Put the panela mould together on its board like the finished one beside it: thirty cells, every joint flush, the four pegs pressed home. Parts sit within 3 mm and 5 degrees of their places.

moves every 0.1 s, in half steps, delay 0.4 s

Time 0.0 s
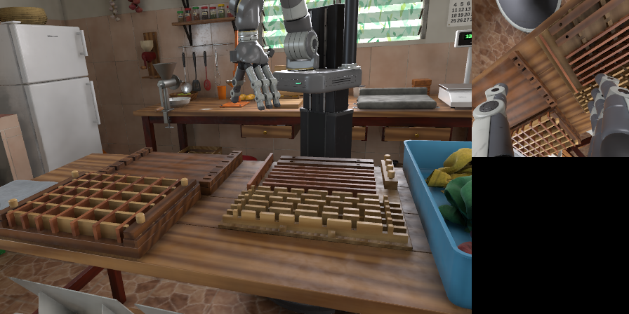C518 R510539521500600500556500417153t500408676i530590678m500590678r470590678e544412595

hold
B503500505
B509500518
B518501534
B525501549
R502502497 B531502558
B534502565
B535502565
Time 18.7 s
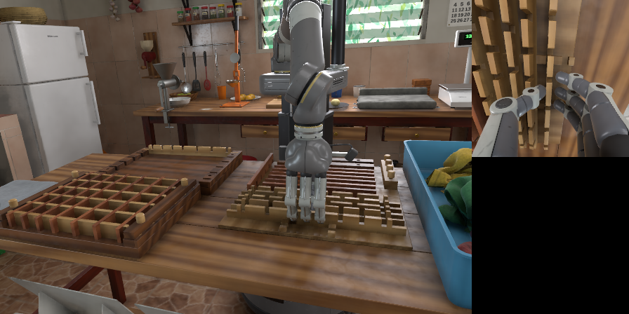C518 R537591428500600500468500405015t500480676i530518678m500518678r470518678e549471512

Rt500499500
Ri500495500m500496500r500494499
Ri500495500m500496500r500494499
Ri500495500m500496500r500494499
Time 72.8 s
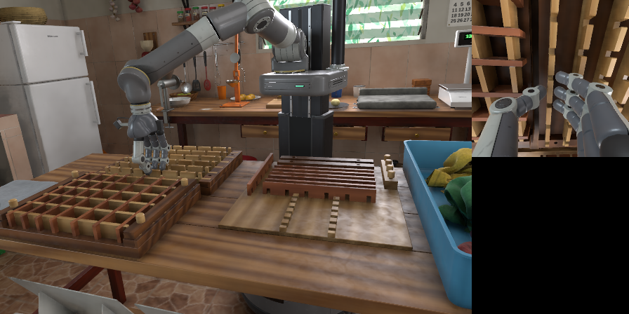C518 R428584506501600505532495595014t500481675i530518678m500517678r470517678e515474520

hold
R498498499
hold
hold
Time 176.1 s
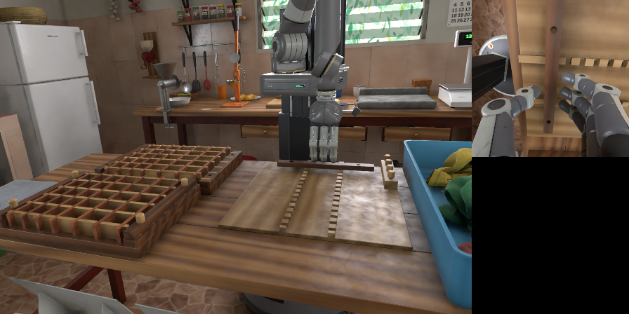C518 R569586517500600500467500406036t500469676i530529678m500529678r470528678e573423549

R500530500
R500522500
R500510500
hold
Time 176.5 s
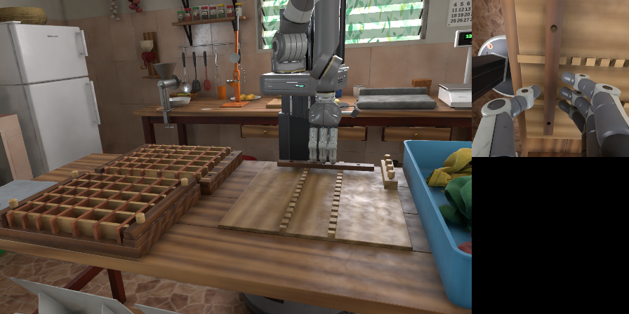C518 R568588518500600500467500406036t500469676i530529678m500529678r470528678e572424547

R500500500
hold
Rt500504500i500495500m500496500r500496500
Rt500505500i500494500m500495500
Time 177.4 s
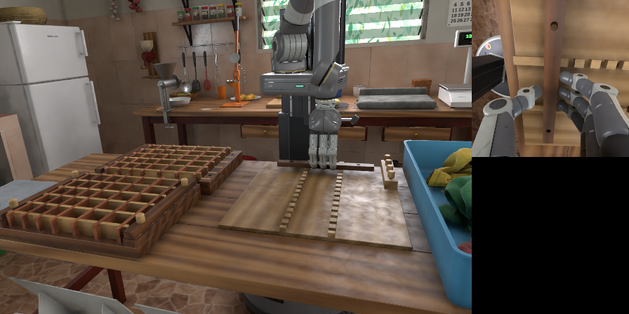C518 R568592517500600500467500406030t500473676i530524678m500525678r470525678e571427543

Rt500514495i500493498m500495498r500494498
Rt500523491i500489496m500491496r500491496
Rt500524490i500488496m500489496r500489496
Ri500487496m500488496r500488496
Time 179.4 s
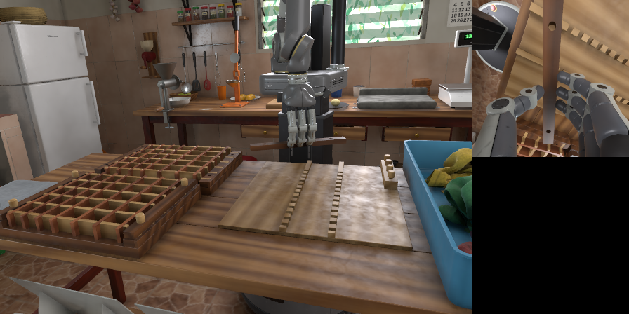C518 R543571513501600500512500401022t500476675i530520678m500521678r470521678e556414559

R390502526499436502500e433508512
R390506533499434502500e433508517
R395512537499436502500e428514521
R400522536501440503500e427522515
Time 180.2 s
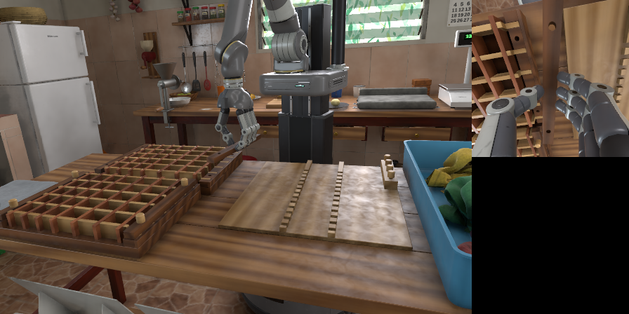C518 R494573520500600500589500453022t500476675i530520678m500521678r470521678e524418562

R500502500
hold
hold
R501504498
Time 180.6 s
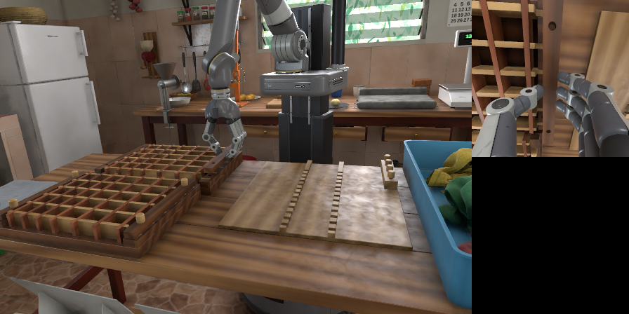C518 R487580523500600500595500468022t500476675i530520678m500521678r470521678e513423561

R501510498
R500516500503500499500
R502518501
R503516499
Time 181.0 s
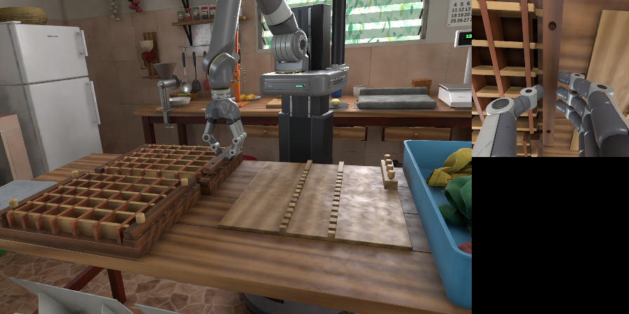C518 R487580523500600500595500468022t500476675i530520678m500521678r470521678e513424560

R500512500
R500510500
R500508500
R500504500
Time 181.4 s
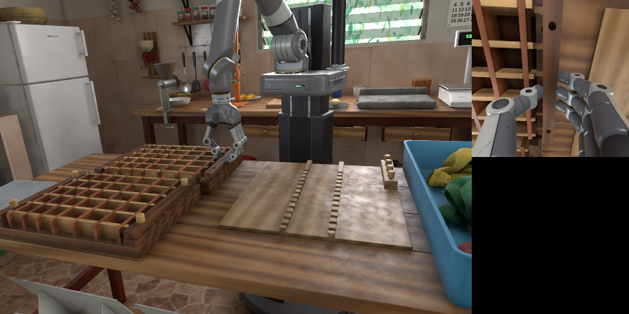C518 R487584522500600501595500468022t500476675i530520678m500521678r470521678e512426558

hold
hold
R503498499503500509500t500516494i500491497m500492497r500491497
R506494499506500519500t500505498i500497499m500498499r500497499
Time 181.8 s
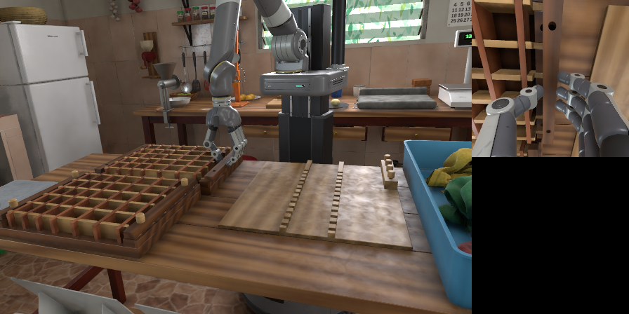C518 R487586522500600501595500468022t500476675i530520678m500521678r470521678e511427556

R509490497507498525500t500499500i500501500m500501500r500501500
R507488497507498525500t500498500i500502500m500502500r500502500e587496458
R500490500507500522500t500497500i500503500m500503500r500503500e576500463
R492492502506500519500t500497500i500503500m500503500r500503500e563504468
R486496503504500512500t500498500i500505500m500503500e535506480
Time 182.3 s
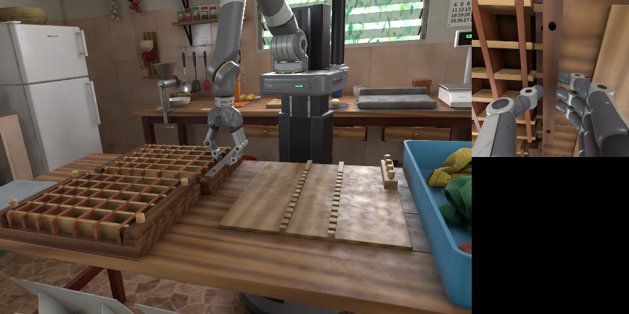C518 R487586522494600503594507468023t500476675i530520678m500521678r470522678e517427552

R484500506501500506500e507504493
R487500505r500501500
R493500503
hold
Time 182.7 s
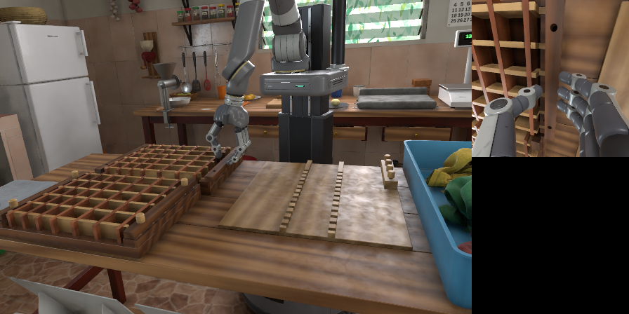C518 R487583522478597508592523469029t500473676i530524678m500524678r470525678e533426545

hold
R497500501
R496500502
R495500504500498500500
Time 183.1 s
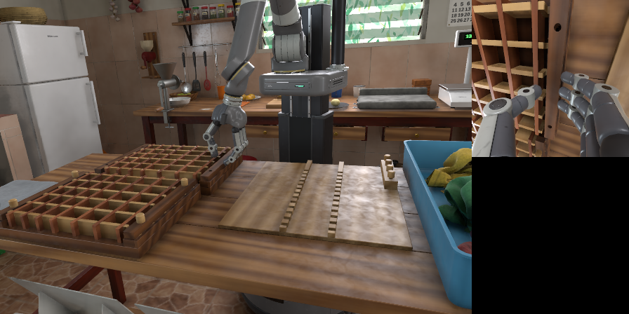C518 R485583523476597508592525469032t500472676i530527678m500526678r470526678e534427544

R494500501
hold
hold
hold
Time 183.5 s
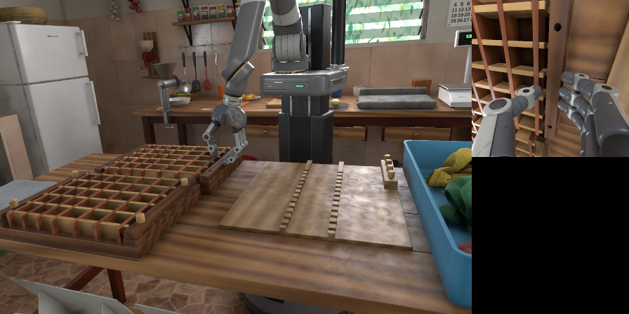C518 R484583523476597508592526469032t500472676i530527678m500526678r470527678e533427544

R499480502
R499464502
R499466502498500489500e476474546
R498474503493500478500e446478558
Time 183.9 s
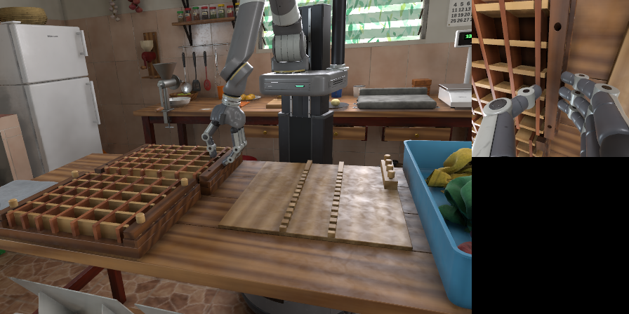C518 R483583523476597508592526470032t500472676i530527678m500526678r470527678e533427544

R493478503491500474500t500499500m500501500e438482559
R494484501490500472500e437492554
R498490499491500474500e441500544
R498496499494500484500
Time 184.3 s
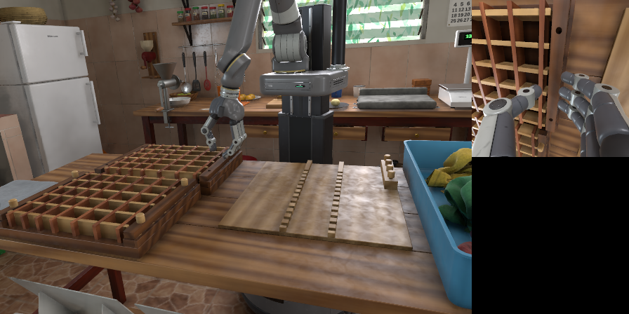C518 R484577524481598507593521470032t500472676i530528678m500526678r470527678e531423550

hold
hold
Rt500499500i500501500r500502500
Rt500489504i500517504m500510503r500518504
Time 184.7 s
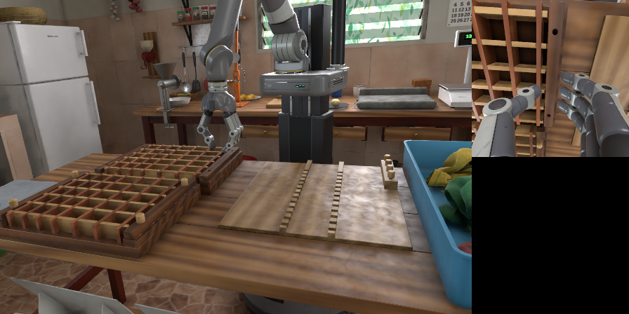C518 R483574524498600500595502469033t500471676i530528678m500527678r470527678e519420561

Rt500469507i500551502m500532506r500552503
Rt500449503i500571493m500551502r500571493
Rt500447497i500568481m500550497r500574477
Rt500463494i500542482m500533494r500549476
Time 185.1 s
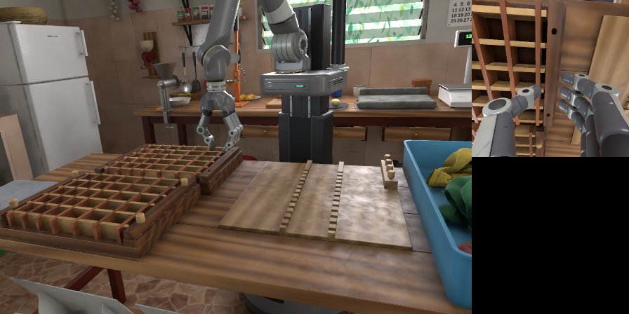C518 R483574524500600500595500469034t500470676i530528679m500527678r470528678e517421563

hold
Rt500492496i500513490r500510492
Rt500496498i500511491m500502499
R504500498500502500500t500503499i500508493m500496500
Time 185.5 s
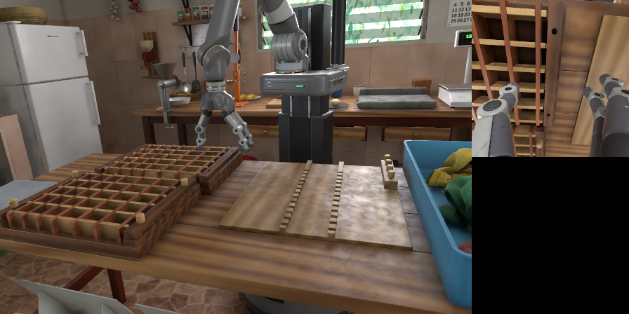C518 R483574524500600500595500469138t500420681i530604671m500581681r470608669e517421563

R521498490500510500500t500511500m500488500
R546498483500520500500t500511500
R572498472500532500500t500510499m500490499
R593496464500542500500t500508499m500490499
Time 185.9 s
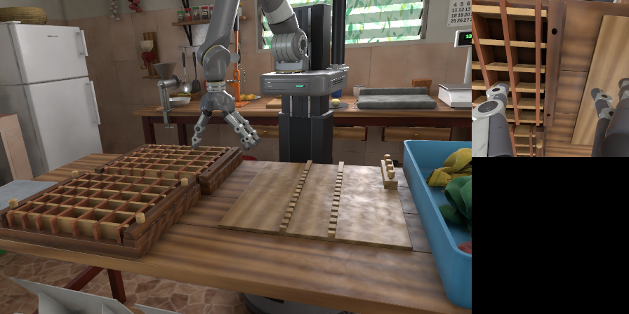C518 R483574524500600500595500469153t500408676i530622659m500590678r470625657e517421563

R604496462500548500500t500507500m500489500
R608498460500548500500t500506500m500488500
R608498460500548500500t500507499m500487500
R608496460501550498500t500507499m500488500
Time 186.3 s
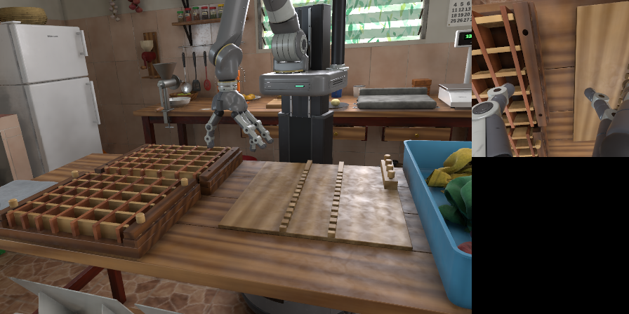C518 R495574519500600500587500451131t500421676i530624657m500575678r470625657e523419560

R608496460499550497500t500508500m500488500e578502481
R606498459498548499500t500508500m500488500e579506484
R609500458500548500500t500509500m500488500
R608500460500548500500t500510500m500488500
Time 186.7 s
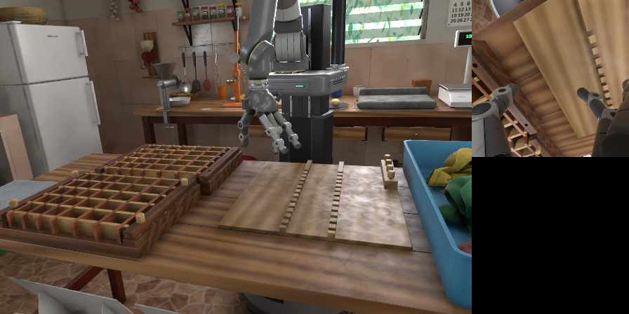C518 R519573510499600500563500422108t500429676i530624657m500560678r470625657e539418555

R608502460498548499500t500510500m500488500
R608502460498550499500t500510500m500488500
R606502459500548500500t500509500m500488500
R608502460500548500500t500511500m500488500
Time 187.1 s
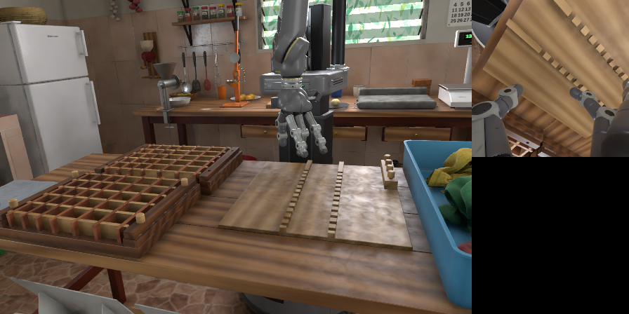C518 R543573501500600500529500404085t500438676i530624657m500546678r470625657e556419551

R608504460498548499500t500512500m500495500
R608504460498548499500t500512500m500495500e578530500
R606504459498550499500t500512500m500497500e579534501
R606504461498548499500t500512500e575538500
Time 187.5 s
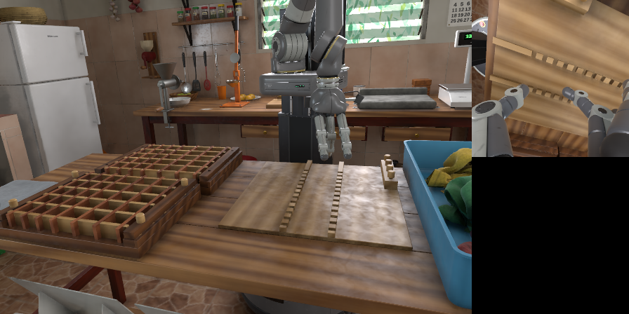C518 R567573492499600500491500400059t500449676i530624657m500531678r470625657e573423549

R601510463498546499500t500513500e570542500
R588518468498540499500t500503499i500499501m500494498e560546497
R555530480498524499500t500509497i500497503m500483494r500497503e538540490
R524534490498510499500t500503499i500500501m500497499r500499500e519528486
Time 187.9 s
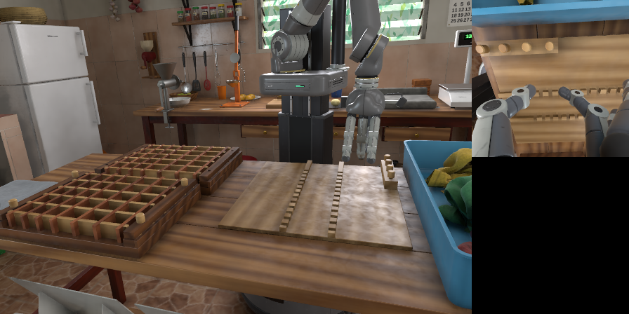C518 R590574483499600500454500411040t500462676i530624657m500525678r470625657e591430549

R505520496499504497500t500510498i500497503m500492498r500498502e505514489
Rt500501501i500501499m500510503r500502498e498502496
hold
R499500502m500509503
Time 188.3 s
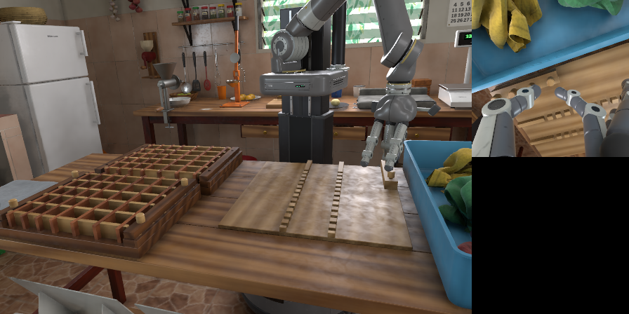C518 R606579478499600500434500425020t500472675i530623658m500515675r470623658e604440548

R499504502r500503497
R499516502
R500526500
R498530499
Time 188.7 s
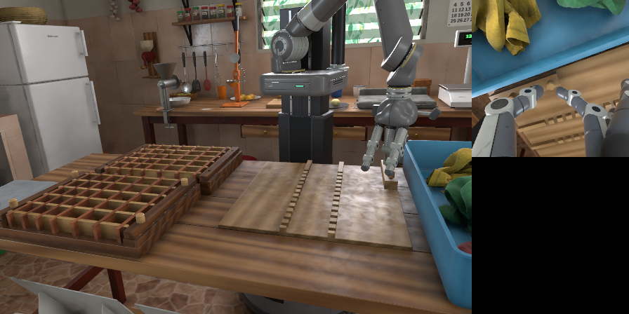C518 R607581477500600500433500426024t500475675i530624658m500522677r470622659e605441547

R500528500
R499516502
hold
hold
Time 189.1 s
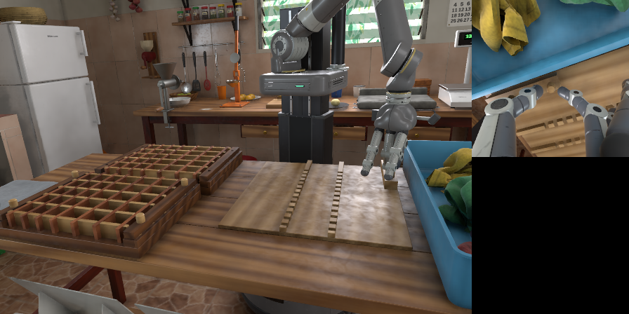C518 R607585477500600500433500426027t500475675i530624657m500524678r470622660e605443545

hold
R500500500t500504501m500495500r500503497
hold
Rt500504500m500494500
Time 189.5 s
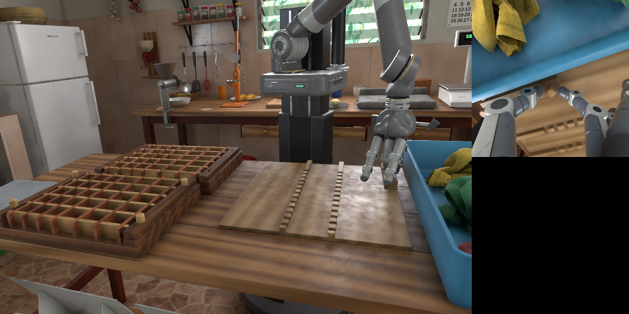C518 R607588477500600500433500426027t500475675i530624657m500524678r470622660e606445544

R500500500t500505500m500494500
Rt500506500m500494500
Rt500501500m500498499
Rt500509496i500497503m500484493r500501499
Rt500517492i500493506m500471486r500498502
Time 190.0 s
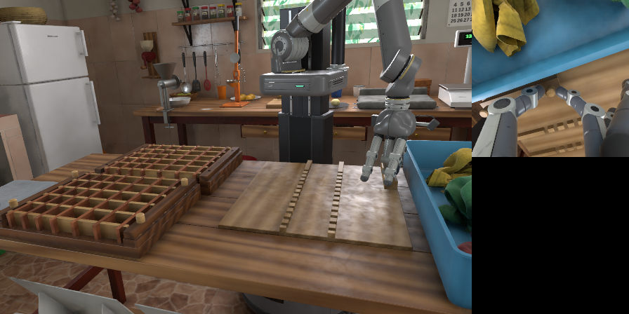C518 R607588477500600500433500426019t500478676i530624657m500519678r470621660e606445544

Rt500523489i500493506m500465481r500494505
Ri500492506r500492506
R500494500t500522490i500492506m500464481r500492506
R500480500i500492506r500494504
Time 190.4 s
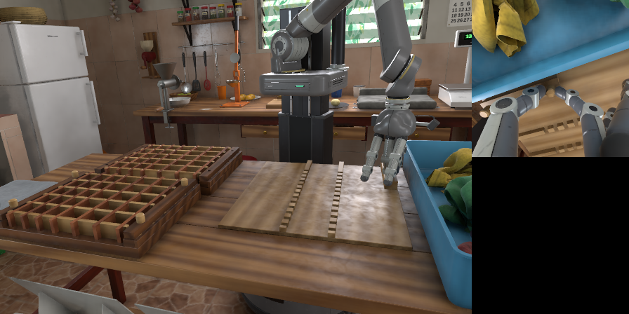C518 R607588477500600500433500426015t500480676i530624658m500517678r470621660e606445544

R499466502i500492505r500494504
R499458502i500492505r500495503
R499452502i500492505r500494503
R497434501i500492505r500495503
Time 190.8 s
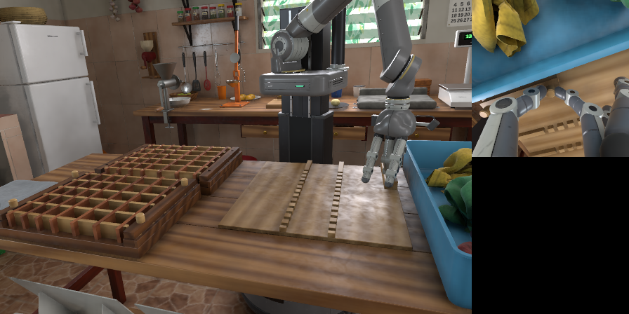C518 R607588477500600500433500426012t500481675i530614665m500517678r470613667e606445544

R485424507500502500500i500494503r500495503
R448440523500508500500i500497501r500495503
R409466537502514501500
R390486543502516501500i500497501r500498501
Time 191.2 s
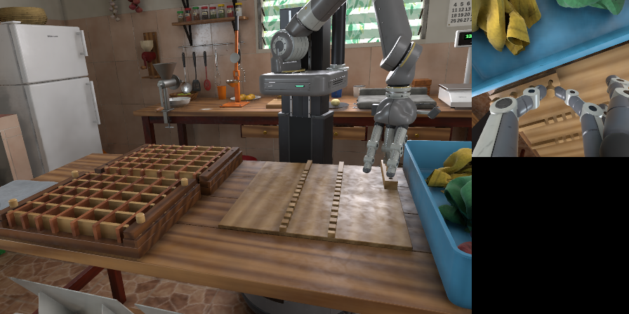C518 R606579477500600500433500426012t500481675i530605672m500516678r470606671e604440548

R386496546502516501500e459470511
R388498547502518501500i500496502e460474509
R388496547500518500500e454474507
R387496548500518500500
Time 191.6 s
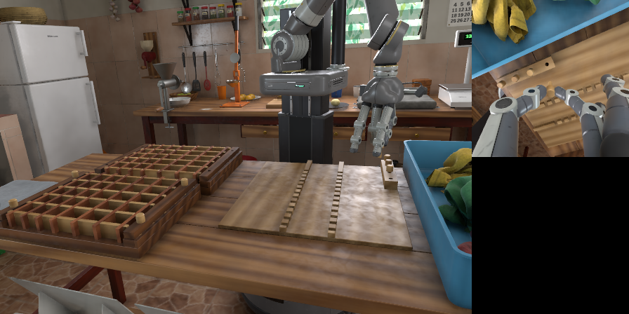C518 R596566482500600499429500430012t500481675i530599675m500516678r470600675e597429554

R387498548502518501500
R388498547502516501500
R386498546502518501500
R387498548502518501500
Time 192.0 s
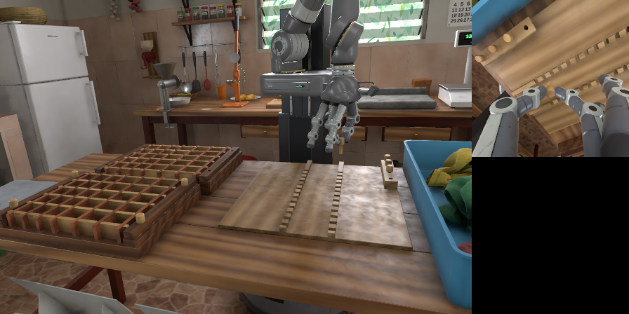C518 R571565492501600499420500440012t500481675i530595676m500516678r470599675e587423556

R388498550502518501500
R388498550501518503500
R387498551501518503500e454498493
R389500552500516500500e452500492
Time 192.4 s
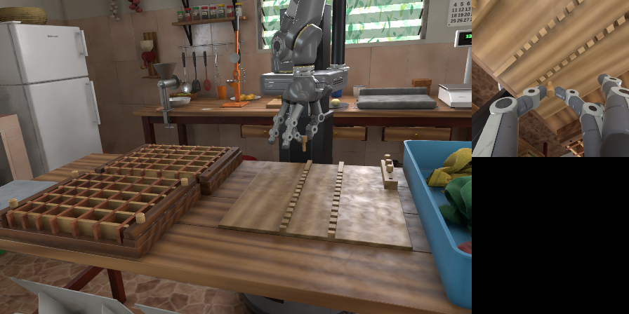C518 R545565502501600500413500451012t500481675i530594677m500516678r470599675e575418557

R391500553500516500500
R391500553502518501500
R389500555502518501500
R391500556502518501500
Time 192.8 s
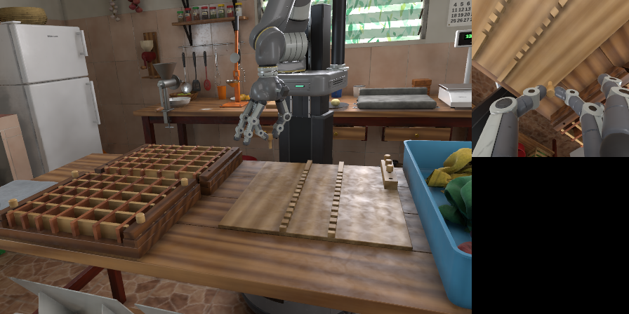C518 R521564513500600500407500464012t500481675i530594677m500516678r470599675e563417556

R393500557499518502500
R393500557499518502500
R392500559502518501500e440520485
R393502560502518501500e438524484
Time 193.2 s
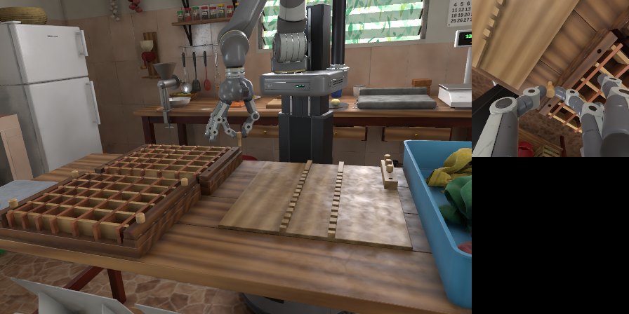C518 R496565525501600500403501476012t500481675i530594677m500516678r470599675e550418553

R394502559499518502500e434526491
R394502563499518502500
R395502564502518501500
R395502564502518501500
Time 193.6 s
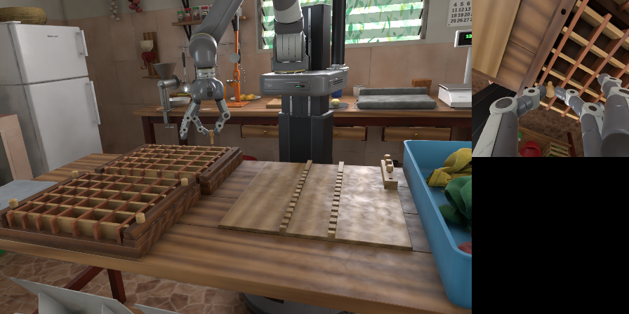C518 R472565538501600500401501490012t500481675i530594677m500516678r470599675e535421551

R395502561501518503500
R395502564499518502500
R395502564499518502500
R397502562501516503500
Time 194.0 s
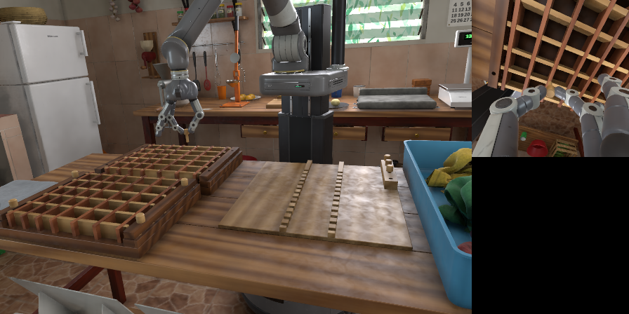C518 R449565551501600500400501504012t500481675i530594677m500516678r470599675e520428550

R398504561501516503500e427552518
R400508560499518502500e426558522
R409516554499516502500
R442530535501510503500
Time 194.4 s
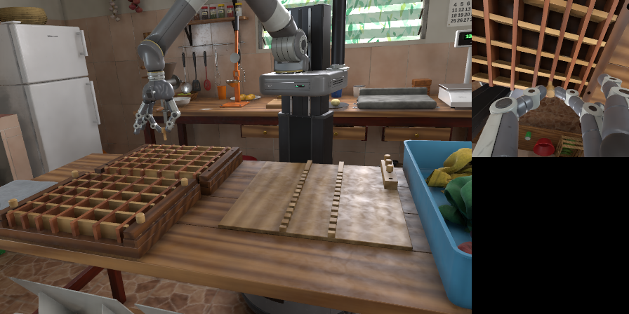C518 R425566565501600500402501518012t500481675i530594677m500516678r470599675e502437552

R475536515
R494524501
hold
hold
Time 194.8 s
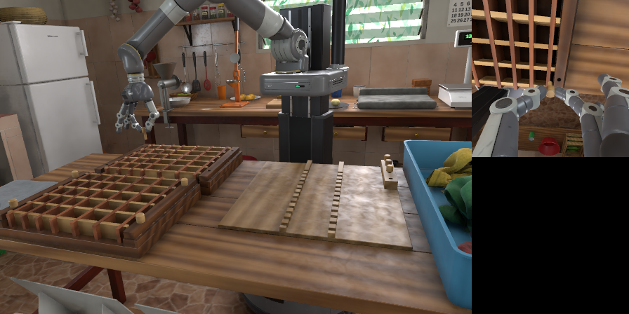C518 R404568578501600500405501530012t500481675i530594677m500516678r470599675e486449557

hold
hold
hold
R501506498499502502500
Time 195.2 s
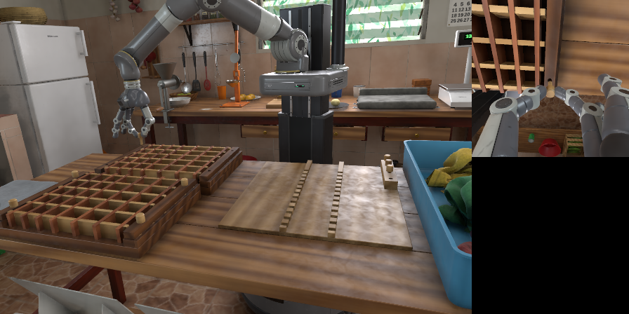C518 R400573580500600500405500531012t500481675i530594677m500516678r470599675e482454558

R504514498498502503500
R503514499
R500512500
R500510500
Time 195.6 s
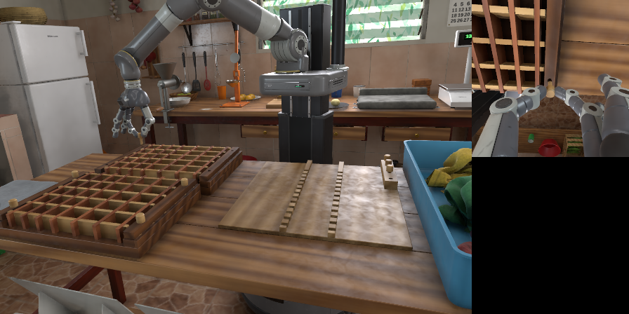C518 R400573580500600500405500531012t500481675i530594677m500516678r470599675e482453558

R500508500
R500504500
hold
hold
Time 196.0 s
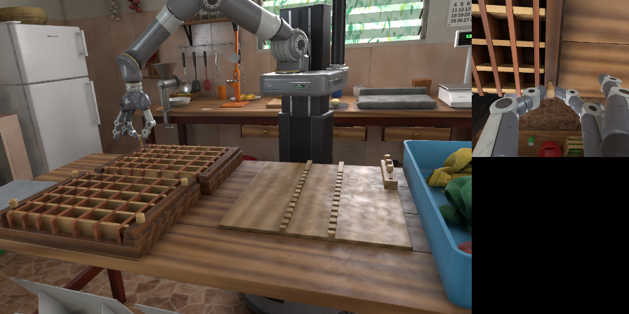C518 R400576580499600499405499532012t500481675i530594677m500516678r470599675e482454558

R499504497
R499510494
R499514497
R501516498
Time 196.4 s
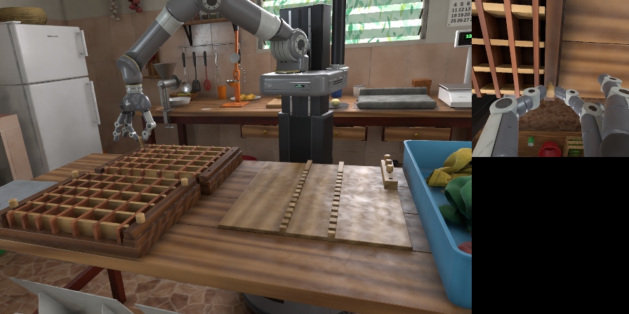C518 R400577580498600499405499532012t500481675i530594677m500516678r470599675e482454558

R501520498
R500522500
R500522500
R502526501
